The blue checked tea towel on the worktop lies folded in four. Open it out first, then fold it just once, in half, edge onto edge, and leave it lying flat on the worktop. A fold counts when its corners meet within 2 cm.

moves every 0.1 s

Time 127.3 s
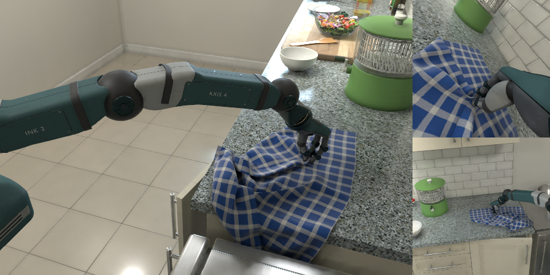C533 R567648455501600500595499531000t516538624i521550625m505549625e457584415

hold
R500506501
hold
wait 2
R503506509501499498500
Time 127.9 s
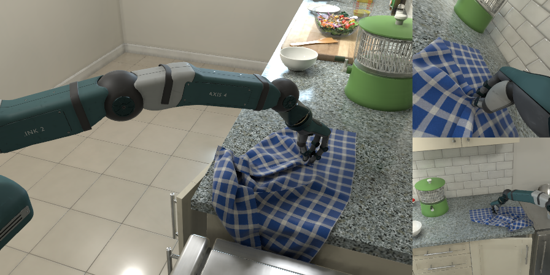C533 R567648455501600500595499531000t516538624i521550625m505549625e457585415

R506505517502498495500
R508505521502498493500
R508505520503498493500
R508506519503498493500
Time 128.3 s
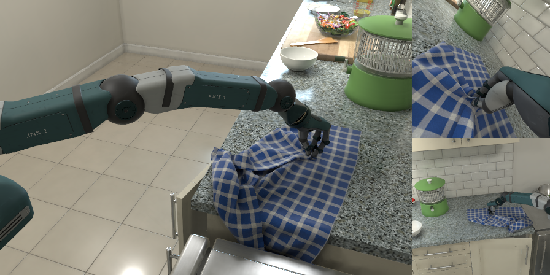C533 R571648462510599503594489533000t516538624i521550625m505549625e457588418

R507506518503498492500
R507506518503498492500
R505506517503498493500
R504506512
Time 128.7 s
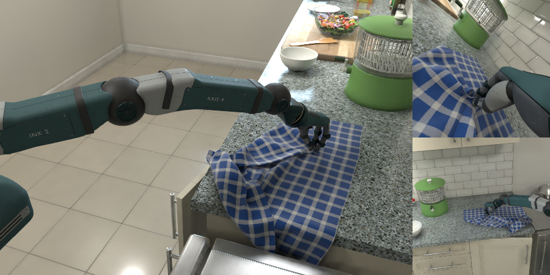C533 R573648469520598507591478535000t516538624i521550625m505549625e457590420

hold
hold
hold
hold
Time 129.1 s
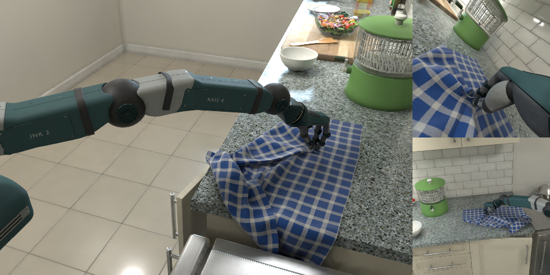C533 R574648469521598508591478535000t516538624i521550625m505548625e457591420

R500506501
hold
hold
hold
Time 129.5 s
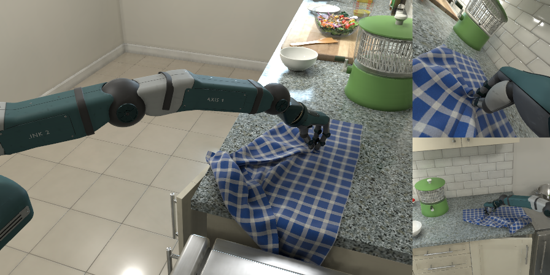C533 R574648469521597508591478535000t516538624i521550625m505548625e456591420

hold
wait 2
R504506504501500497500
R508505507502499493500
R510505509503499491500
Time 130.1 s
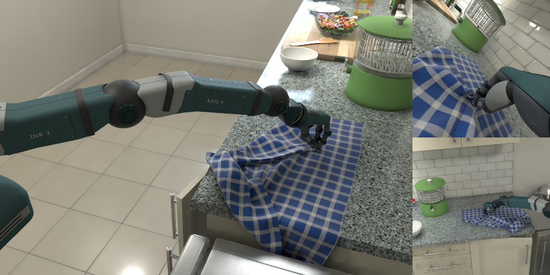C533 R576648471527596510589472535000t516538624i521550625m505548625e456592421

R510505508504500491500
R511505507504500491500
R510504507503500492500
R505497504501500496500
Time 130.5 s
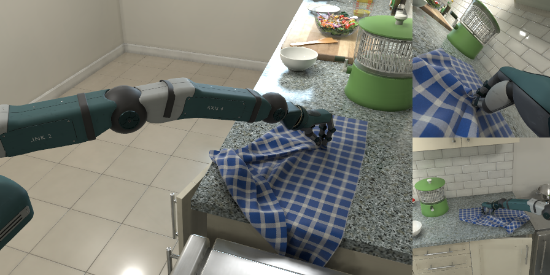C533 R580648474537592514586461534000t516538624i521550625m505548625e457596421

R499488500499500502500
R492484495497500507500
R486484491496500510500
R482490487495501512500
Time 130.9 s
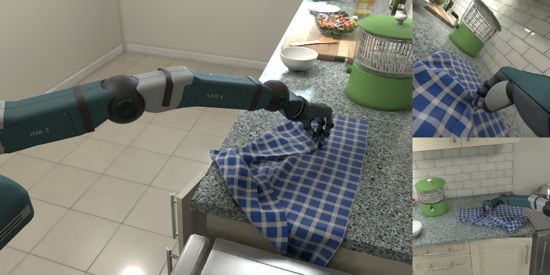C533 R576642472527596510589471535000t516538624i521550625m505548625e456589421

R479495484495501513500
R478500483495501514500
R478501484495501514500
R479504485495501513500
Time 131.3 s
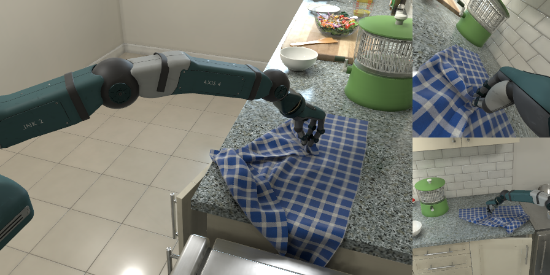C533 R566643465509600503593491535000t517538624i521550625m505549625e454580419

R481506485496501511500
R484511488497501507500
R490515492
R499515499
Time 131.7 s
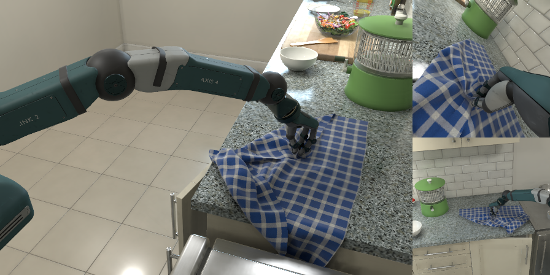C533 R561647461501600500594499534000t517538624i521550625m505549625e453575418

R507511505
R514511510500499499500
R518508512501499496500
R517506512503499493500
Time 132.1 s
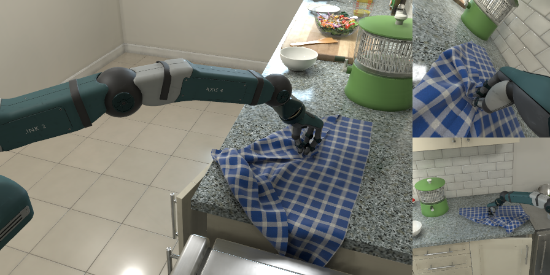C533 R566648464505600501594495535000t517538624i521550625m505548625e456585419

R516506511503500492500
R515507511504500491500
R515507510504499491500
R513507510503499491500
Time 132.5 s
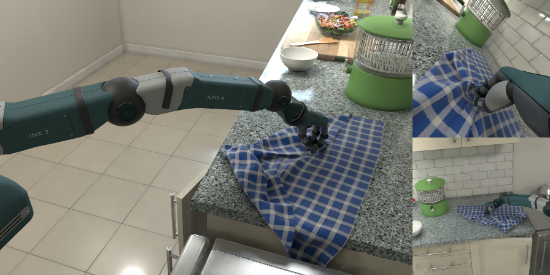C533 R572648468517598506592482535000t517538624i521550625m505548625e456590420

R512506509503499491500
R511506509504500491500
R510506509504500491500
R510506508504500490500
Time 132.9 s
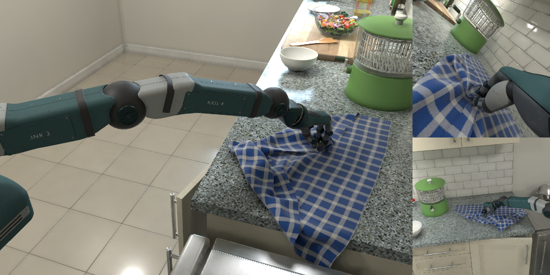C533 R577648471529595511589469534000t517538624i521550625m505548625e457592421

R509506507504500490500
R508506506503500491500
R507506506503500492500
hold
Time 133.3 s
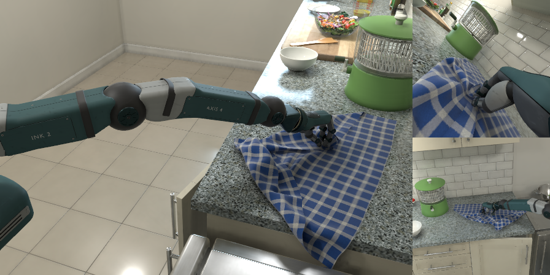C533 R580648473540590515584457533000t517538624i521550625m505548625e457593421

R502506502501500498500
hold
hold
hold
R495491504499499504500
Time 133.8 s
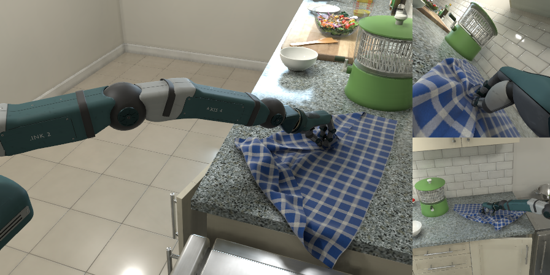C533 R580648473540590515584457533000t517538624i521550625m505548625e457594421

R488476508497498507500
R482462513496497509500
R478456516495496509500
R476457519494495507500
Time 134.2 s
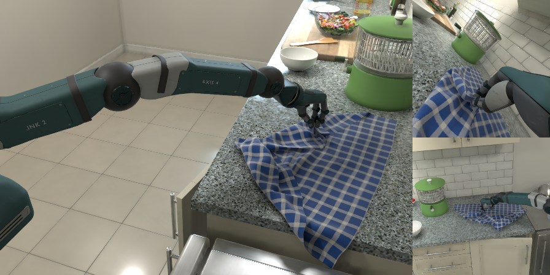C533 R572634479529595511587469539000t517538624i521550625m505548625e454583423

R475461522493493505500
R473463528493491503500
R473466533493490502500
R472473538492488499500
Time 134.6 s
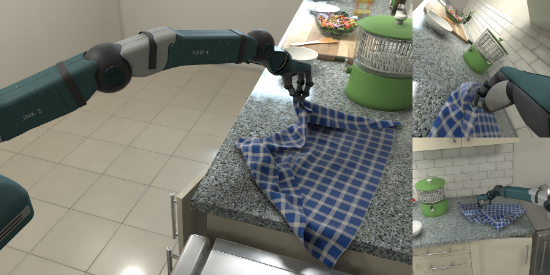C533 R562619490525597505582477553000t517538624i521550625m505548625e449575427

R471481541492486497500
R471494544493486496500
R472506546493485495500
R475517547494485493500
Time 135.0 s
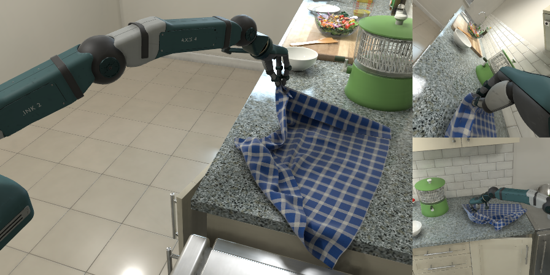C533 R551618507531595500567478571000t516538624i521550625m505548625e445574434

R476523546495486492500
R480530542496487491500
R484535539496488490500
R489542536497488489500
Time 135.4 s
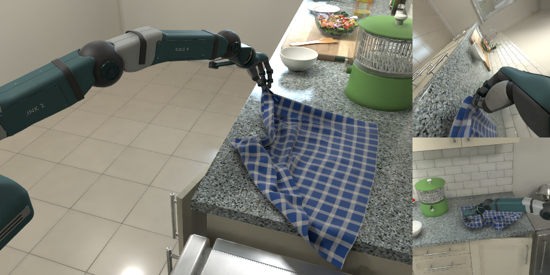C533 R544630524543591501550475583000t516538624i521550626m505548625e442579441

R492544533498490489500
R495539526499492490500
R495531520499494491500
R497518511500496494500
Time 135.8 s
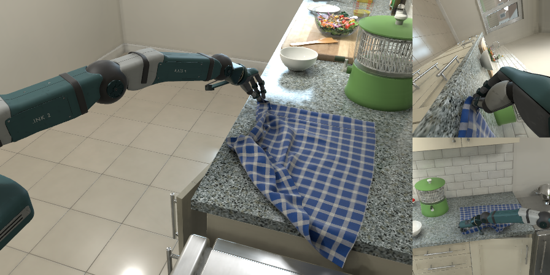C533 R542645533554584505537472588000t516538624i521550626m505549625e441592446

hold
hold
hold
hold
hold
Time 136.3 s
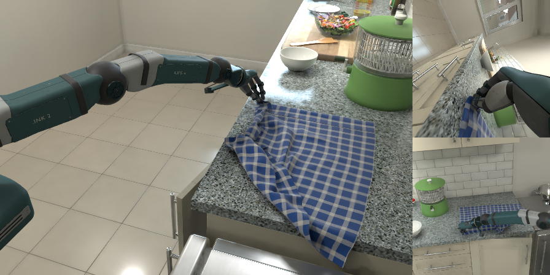C533 R542645534555584505536471589000t516538624i521550626m505549625e441592446

hold
R498499497498500503500
R495498493496500505500
R494497490495500506500
R494498489494500507500
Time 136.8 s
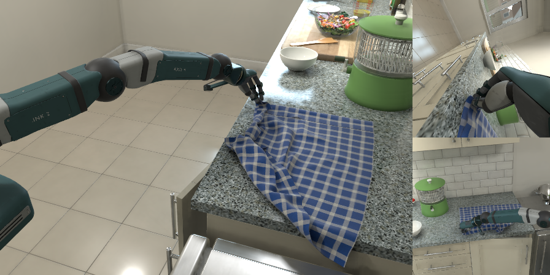C533 R540645531550586501538477590000t516538624i521550626m505549625e441590446

R493499489494501507500
R492500487494501507500
R490501484495501506500
R489503481496501505500
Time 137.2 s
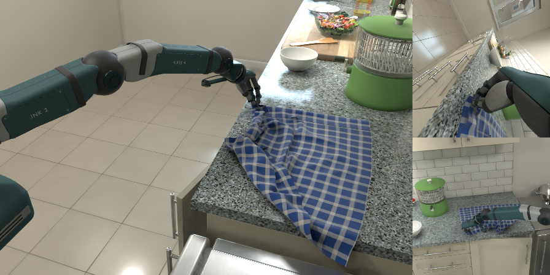C533 R537645526542590494540488591000t516538624i521550626m505549625e441584444

R489504480497501503500
R490504482498501503500
R493502489
R497501496499500501500
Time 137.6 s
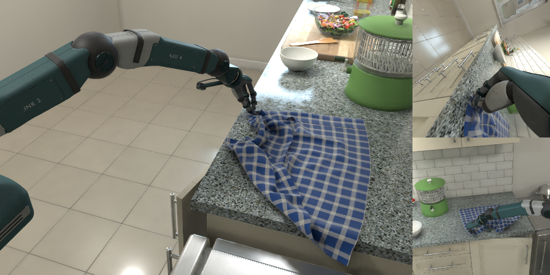C533 R533646519539592491542491590000t516538624i521550626m505549625e439574442

hold
hold
hold
hold
Rt504536480i497476487m500490493
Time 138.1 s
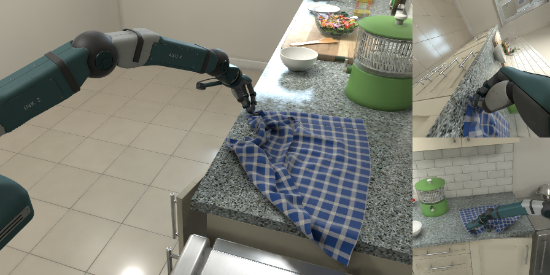C533 R533646519539592490542492590000t516538624i521550626m505549625e439574442

Rt501515493i499496497m499506499
Rt499488499i500519500m499523500
R500500500t498478500i500525500m498528501
Rt499473501i499525499m499525500
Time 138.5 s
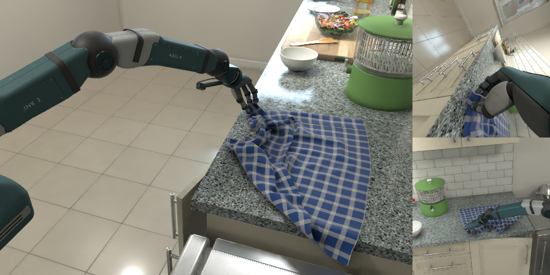C533 R533646519539592490542492590031t515525624i521570626m504573626e439574442

Rt499484501i500514500m500511500
Rt500495500i500504500m500502500
hold
hold
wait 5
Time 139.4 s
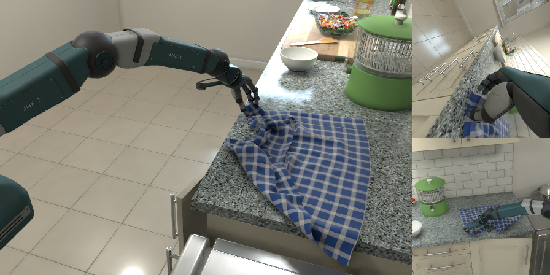C533 R533646519539592490542492590047t515516624i521578626m504578625e439574442

R500489498
R499478496500501500500
R499473494501502502500
R499477493501504504500
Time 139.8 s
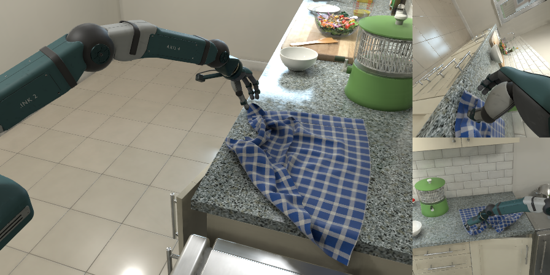C533 R532639517537592490544492590047t515516624i521578626m504578625e438570440

R501484493502506506500
R502490493502507507500
R502494493502508507500
R502495493502508507500
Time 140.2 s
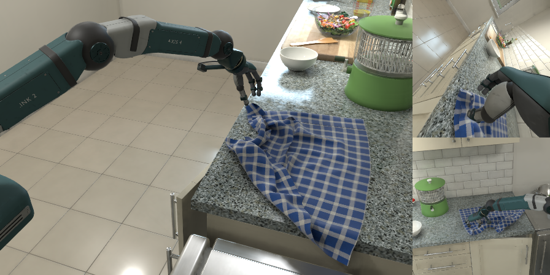C533 R533635514527596490553494584047t515516624i521578626m504578625e438568439

R502495492502508507500
R502494492502509507500
R502495492502508507500
R502497494502507506500
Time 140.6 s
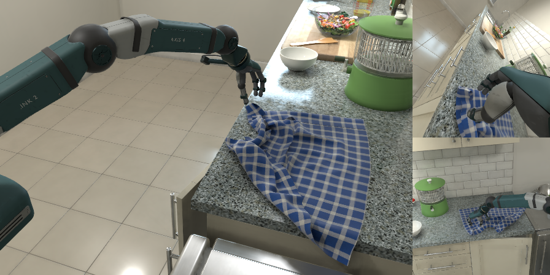C533 R533633511516598490563497578047t515516624i521578626m504578625e440569438

R502498496
R501499498500502501500
hold
hold
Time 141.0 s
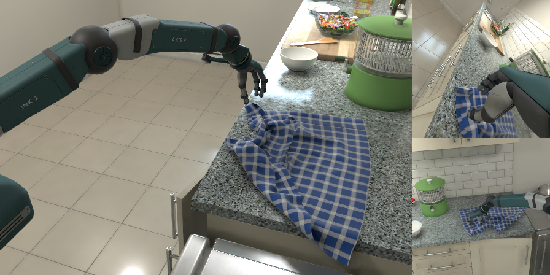C533 R533632511514599490565498576047t515516624i521578626m504578625e440570438

R500500503499497498500
R500501505498494495500
R500501507497492494500
R500501507497492493500
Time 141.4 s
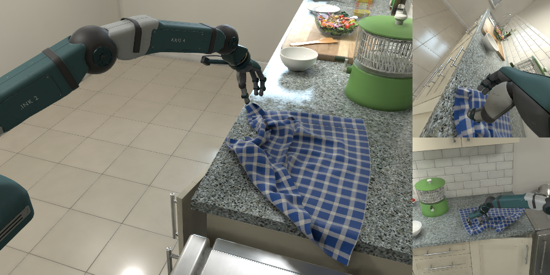C533 R534633512521597489558497581047t515516624i521578626m504578625e440570438

R500502507497492493500
R499502507497492493500
R499501507497492493500
R499501507497492493500
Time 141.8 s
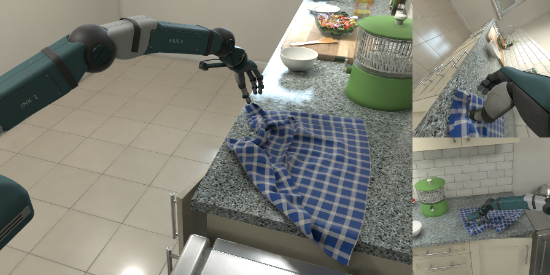C533 R534633515532594488548495588047t515516624i521578626m504578625e439570439

R500501507497492493500
R500503507497492494500
R500509506497494495500
R501515505498496496500
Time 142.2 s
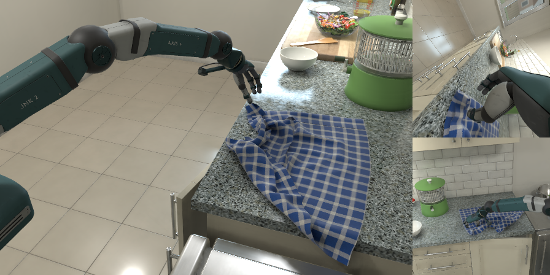C533 R534635518540591488539495592047t515516624i521578626m504578625e438571440

R501519504
R501519503
R500517502500500500500
R500516501
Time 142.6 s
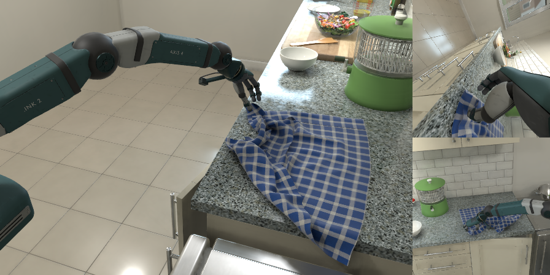C533 R535643519541590488538495593047t515516624i521578626m504578625e439575442

R500511501
hold
hold
hold
Rt500506500i500495500m500495500
